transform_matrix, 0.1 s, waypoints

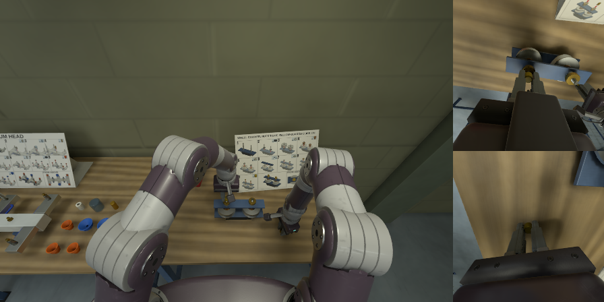R 372 -249 16, 1 0 -100, 97 23 1, 17. L 453 -6 152, 1 -1 -100, -1 -100 1, 16. Base. Camera 25 -2 835, 72 -1 -70, -1 -100 0
right matrix: -0.231 0.973 0.008 0.372 0.973 0.231 0.002 -0.249 0.000 0.008 -1.000 0.016; gripper: 0.017
left matrix: 1.000 -0.010 0.008 0.453 -0.010 -1.000 -0.005 -0.006 0.008 0.005 -1.000 0.152; gripper: 0.016
base: 0.000 0.000 0.000

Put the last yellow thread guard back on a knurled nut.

right matrix: -0.221 0.975 0.004 0.373 0.975 0.221 0.000 -0.250 -0.001 0.004 -1.000 0.016; gripper: 0.000
left matrix: 1.000 -0.010 0.008 0.453 -0.010 -1.000 -0.005 -0.006 0.008 0.005 -1.000 0.149; gripper: 0.001
base: 0.001 0.001 -0.001
